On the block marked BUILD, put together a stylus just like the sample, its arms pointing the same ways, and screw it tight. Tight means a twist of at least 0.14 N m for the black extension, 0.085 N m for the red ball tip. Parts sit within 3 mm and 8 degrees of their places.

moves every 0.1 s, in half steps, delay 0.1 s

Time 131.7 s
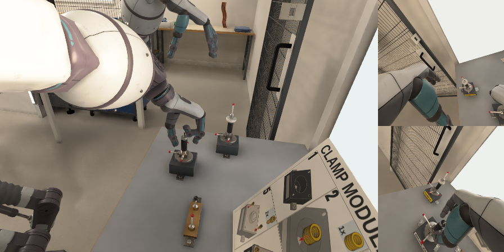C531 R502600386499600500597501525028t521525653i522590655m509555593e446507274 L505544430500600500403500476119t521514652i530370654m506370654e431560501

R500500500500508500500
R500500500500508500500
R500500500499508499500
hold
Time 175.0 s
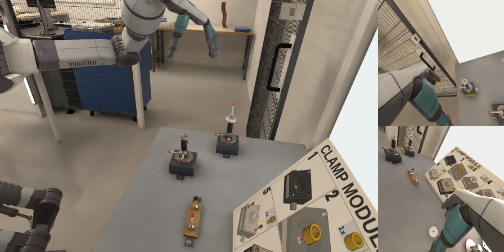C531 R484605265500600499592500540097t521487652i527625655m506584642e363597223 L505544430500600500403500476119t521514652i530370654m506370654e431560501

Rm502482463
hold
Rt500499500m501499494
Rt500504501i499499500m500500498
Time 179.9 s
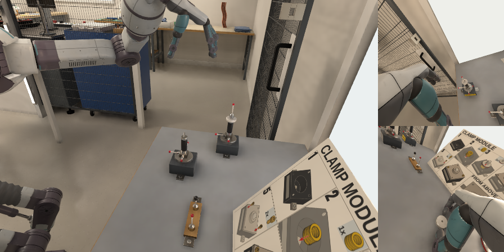C531 R486628262500600500591500541028t524525633i525592635m508554593e357604226 L505544430500600500403500476119t521514652i530370654m506370654e431560501

hold
Ri499501501
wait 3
Rt500502500i500498500
Rt500505500i500495500
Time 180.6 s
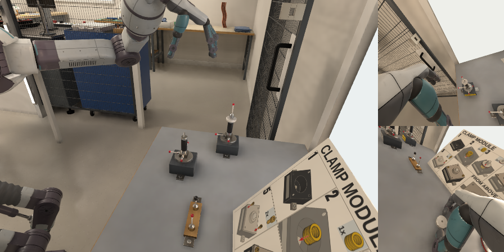C531 R486628262500600500591500541028t524525633i524592635m508554593e357604226 L505544430500600500403500476119t521514652i530370654m506370654e431560501

Ri501495500
Rt500504500i500495500
Ri500495500
Rt500502500i500495500
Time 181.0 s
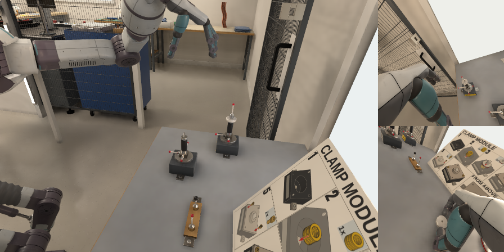C531 R486628262499600500591500541021t524529633i525587635m508554593e358604226 L505544430500600500403500476119t521514652i530370654m506370654e431560501

Rt500502500i500495500
Rt500503500i500500501
Rt501500500i500499500
R500502500t501501499i501497498m500500496
R500504500
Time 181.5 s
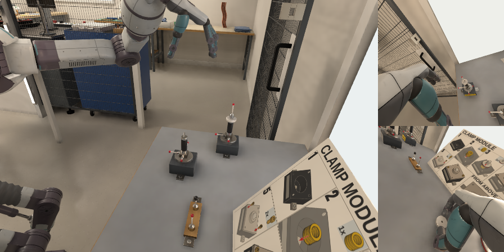C531 R486628262499600500591500541017t524532633i526583636m508554593e358604225 L505544430500600500403500476119t521514652i530370654m506370654e431560501

Rt500503499i501496499m500500496
Rm500500496
Rm500500496
Rm500500496
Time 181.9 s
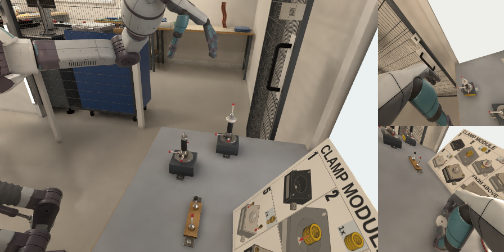C531 R486628262499600500591500541016t525532633i526582635m508554588e357604226 L505544430500600500403500476119t521514652i530370654m506370654e431560501

Rm500500496
hold
Rm500501497
hold
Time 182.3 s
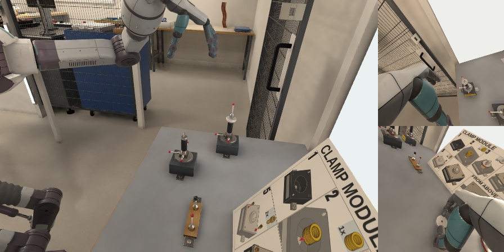C531 R486628262499600500591500541015t525533633i526582635m508554583e357604226 L505544430500600500403500476119t521514652i530370654m506370654e431560501

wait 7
R500498500
R500496500
R501492501
R501490501
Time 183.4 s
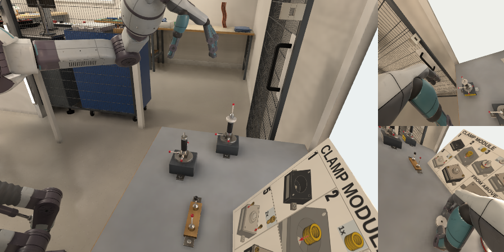C531 R486628262499600500591501541016t525533633i526582635m508555581e358604225 L505544430500600500403500476119t521514652i530370654m506370654e431560501

R501486501
R500486500
R500490500
hold
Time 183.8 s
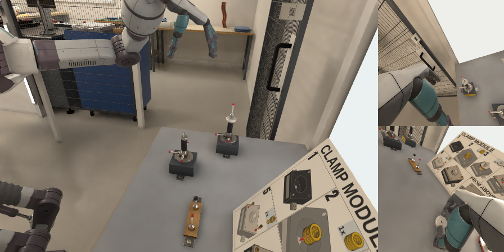C531 R486625262499600500591500541016t525533633i526582635m508555581e358603225 L505544430500600500403500476119t521514652i530370654m506370654e431560501

hold
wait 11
R499494501
R499486501501500499500
R499474501
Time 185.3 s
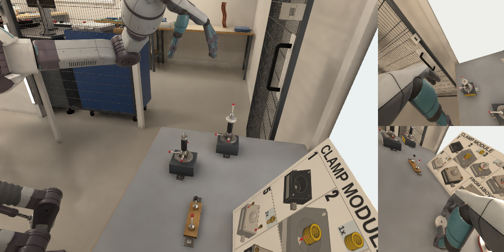C531 R486624262499600500591500541016t525533633i526582635m508555581e358603225 L505544430500600500403500476119t521514652i530370654m506370654e431560501

R500464503
R502454507
R502450513
R502444524
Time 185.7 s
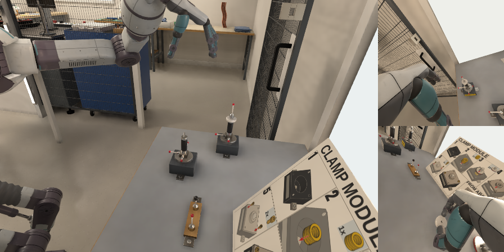C531 R486619263500600501591499541016t525533633i526582635m508555581e360602225 L505544430500600500403500476119t521514652i530370654m506370654e431560501

R503440534500498500500
R504442545
R505446555500496500500
R505454561500494500500
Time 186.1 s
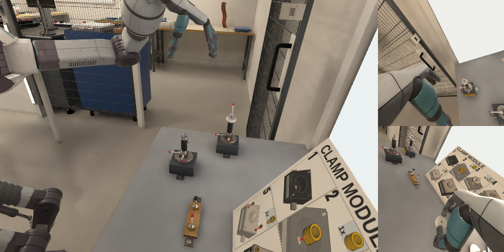C531 R486608268500600501591500541016t525533633i526582635m508555581e365596223 L505544430500600500403500476119t521514652i530370654m506370654e431560501

R507460562500494500500
R508466561500494500500
R508466564500494500500
R507470568500494500500
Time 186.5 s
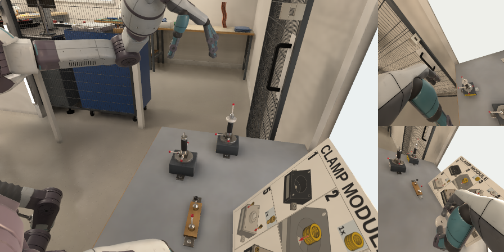C531 R488598281500600500589500545016t525533633i526582635m508555581e372588221 L505544430500600500403500476119t521514652i530370654m506370654e431560501

R505472569501494501500
R505478572503494500500
R507480573501494499500
R508482572501494499500
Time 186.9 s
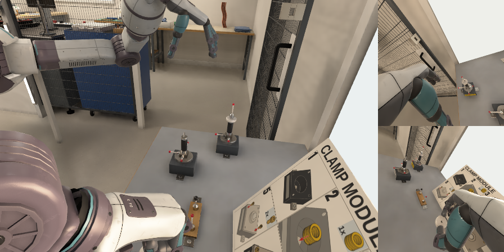C531 R489592295500600500587500548016t525533633i526582635m508555581e380576220 L505544430500600500403500476119t521514652i530370654m506370654e431560501

R507482571501494499500
R508484569503494500500
R510484571501494499500
R510486571500494500500
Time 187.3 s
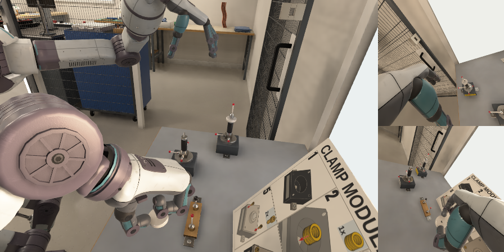C531 R491589309500600500585500552016t525533633i526582635m508555581e388561220 L505544430500600500403500476119t521514652i530370654m506370654e431560501

R508486572501494499500
R508488572503494500500
R510488573503494500500e544424526
R510488573501494499500
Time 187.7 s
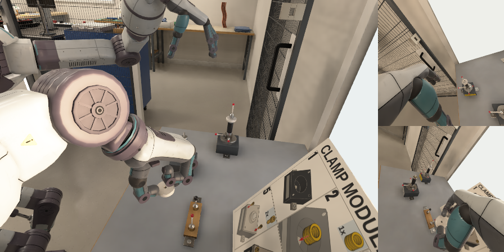C531 R493586324500600500583500555016t525533633i526582635m508555581e396543223 L505544430500600500403500476119t521514652i530370654m506370654e431560501

R508490575501494499500
R508490575501494499500
R507494573503494500500
R508496572503494500500
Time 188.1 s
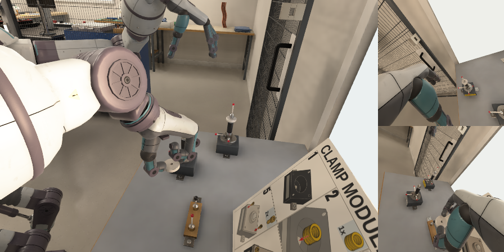C531 R495585337500600500581500558016t525533633i526582635m508555581e406527230 L505544430500600500403500476119t521514652i530370654m506370654e431560501

R507498571501494499500
R508498572500494500500
R508500572500492500500
R510500573501492499500e547462552
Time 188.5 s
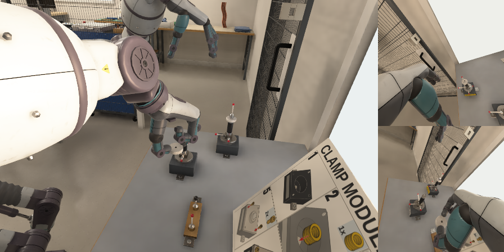C531 R496584351500600500579500562016t525533633i526582635m508555581e416515240 L505544430500600500403500476119t521514652i530370654m506370654e431560501

R510502573501492499500
R511502572501492499500
R512502571503492500500
R511504566
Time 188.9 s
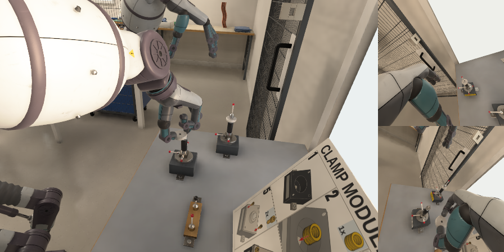C531 R498584366500600500575500566016t525533633i526582635m508555581e426507251 L505544430500600500403500476119t521514652i530370654m506370654e431560501

R509506559501496499500
R506510551
R503512542500498500500
R502516527
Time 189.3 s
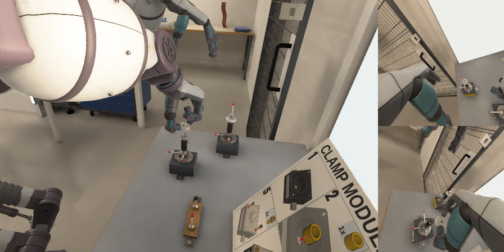C531 R501585380500600500573500569016t525533633i526582635m508555581e433502262 L505544430500600500403500476119t521514652i530370654m506370654e431560501

R502516516
R502514507
R501508504501500499500
hold
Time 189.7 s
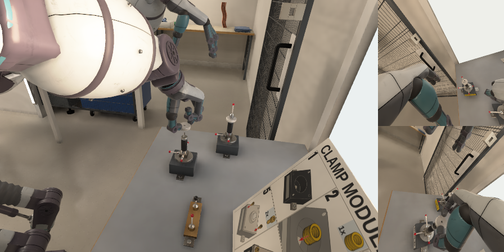C531 R501588384500600500572500569016t525533633i526582635m508555581e436501266 L505544430500600500403500476119t521514652i530370654m506370654e431560501

R500502500
hold
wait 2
R499502501
R499506501500500503500
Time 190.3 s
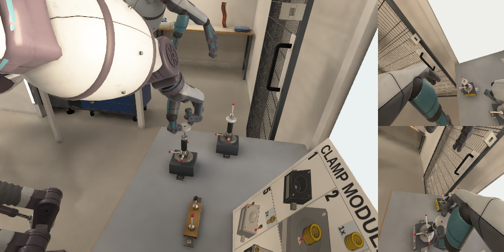C531 R501589385500600500572500569016t525533633i526582635m508555581e436501266 L505544430500600500403500476119t521514652i530370654m506370654e431560501

R500510503
R501510501499500504500
R499510501
R499510501e504510499
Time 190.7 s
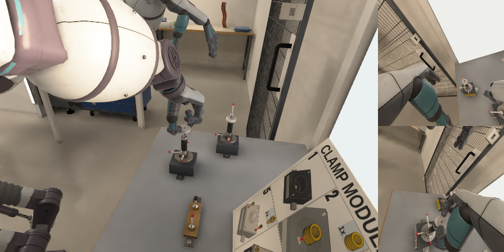C531 R501591385498600500572501569016t525533633i526582635m508555581e437501267 L505544430500600500403500476119t521514652i530370654m506370654e431560501

R497510500
R499508499
R500504500
R500504500
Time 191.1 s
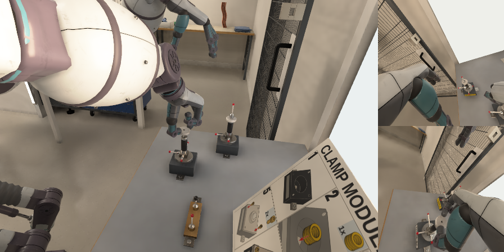C531 R501593385498600500572502569016t525533633i526582635m508555581e438503267 L505544430500600500403500476119t521514652i530370654m506370654e431560501

R500504500
R500504500
R500500500
hold
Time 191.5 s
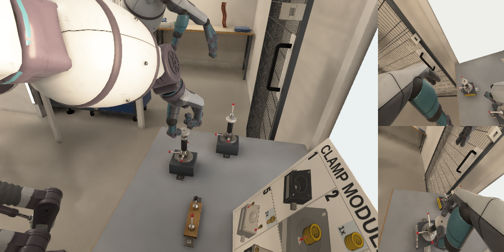C531 R501593385498600500572502569016t525533633i526582635m508555581e438503267 L505544430500600500403500476119t521514652i530370654m506370654e431560501

hold
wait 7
R501498499
R501500499
hold
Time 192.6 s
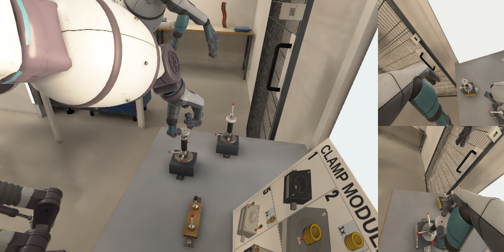C531 R501593385498600500572502569016t525533633i526582635m508555581e438503267 L505544430500600500403500476119t521514652i530370654m506370654e431560501

hold
R500502500
hold
R500504500
R500504500
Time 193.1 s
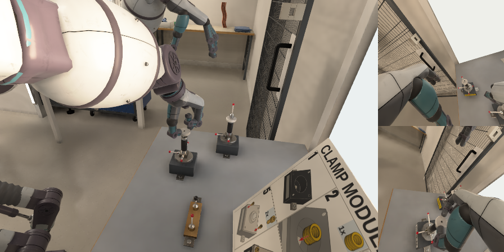C531 R501593385498600500572502569016t525533633i526582635m508555581e438503267 L505544430500600500403500476119t521514652i530370654m506370654e431560501

R500504500
R500504500
R500506500
R499506501
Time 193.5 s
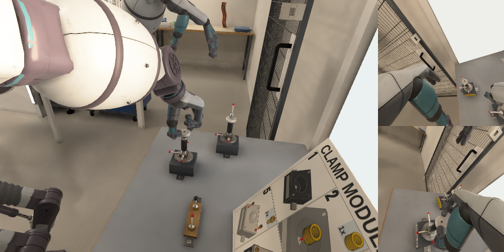C531 R501594385498600500572502569016t525533633i526582635m508555581e438503267 L505544430500600500403500476119t521514652i530370654m506370654e431560501

R500506503
R501506501
R500498500
R500496500
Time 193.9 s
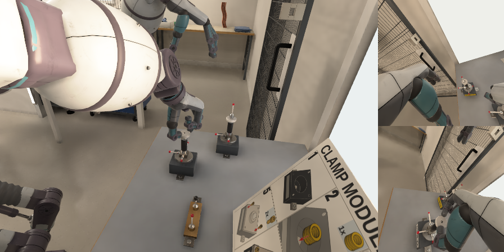C531 R501596385498600500572502569016t524533633i526582635m508555581e439503267 L505544430500600500403500476119t521514652i530370654m506370654e431560500

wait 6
R501502501
hold
R500504500
hold
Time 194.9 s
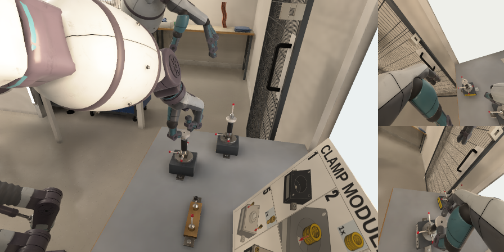C531 R501595385498600500572502569016t524533633i526582635m508555581e439503267 L505544430500600500403500476119t521514652i530370654m506370654e431560501

hold
hold
hold
R500502500
R500504500
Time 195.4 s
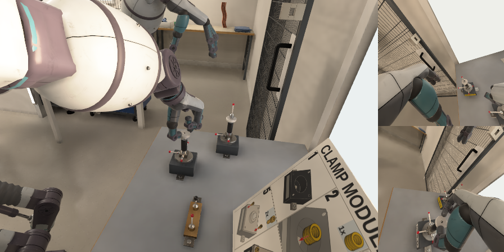C531 R501596385498600500572502569016t524533633i526582635m508555581e439503267 L505544430500600500403500476119t521514652i530370654m506370654e431560501

hold
R500502500
R500502500
R500504500
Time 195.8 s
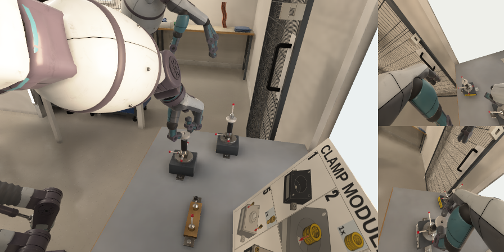C531 R501596385498600500572502569016t524533633i526582635m508555581e439504267 L505544430500600500403500476119t521514652i530370654m506370654e431560501

hold
R500504500
hold
hold
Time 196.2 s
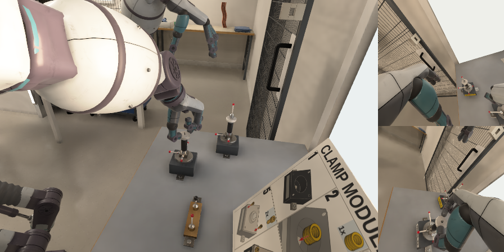C531 R501597385498600500572502569016t524533633i526582635m508555581e439504267 L505544430500600500403500476119t521514652i530370654m506370654e431560501

R501502501
hold
hold
R500500500
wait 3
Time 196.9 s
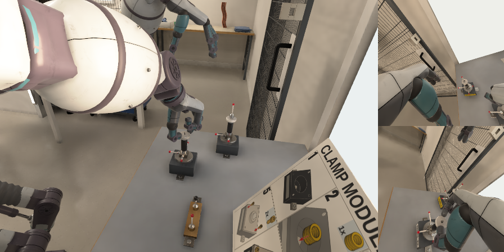C531 R501596385498600500572502569016t524533633i526582635m508555581e439504267 L505544430500600500403500476119t521514652i530370654m506370654e431560501

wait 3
R500500500
Ri500497499
Rt500501500i500499500
Rt500499500i500501500
hold
Rt500498500i500501500
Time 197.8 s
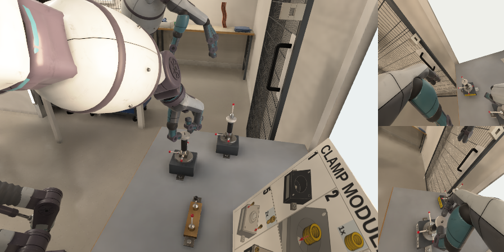C531 R501596385498600500572502569016t524532633i526583635m508555581e439504267 L505544430500600500403500476119t521514652i530370654m506370654e431560501

Rt500498500i500501500
Rt500497500i500503500
Rt500499500m500499504
Ri499503500m500499507
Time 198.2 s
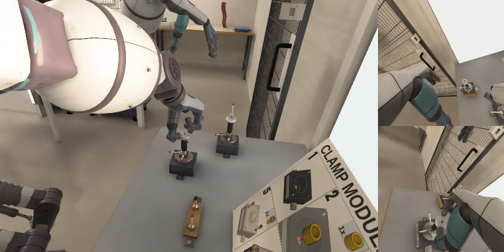C531 R501596385498600500572502569020t524529633i526585635m508555581e439504267 L505544430500600500403500476119t521514652i530370654m506370654e431560501

Rm500500508
Rt500499500i499502500m500500507
Rt500496500i500504500m500500505
hold
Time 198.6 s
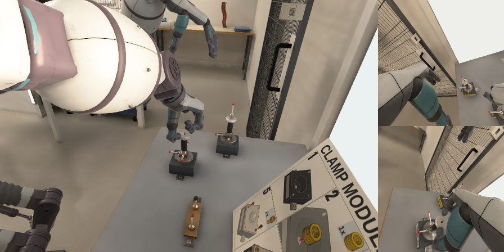C531 R501597385498600500572502569022t524529633i525587635m508554590e439504267 L505544430500600500403500476119t521514652i530370654m506370654e431560501

Ri500502500
Ri499501500m500500501
R500496500t500499500i499501500
R500490500t500498500i500502500
R499478501500500497500
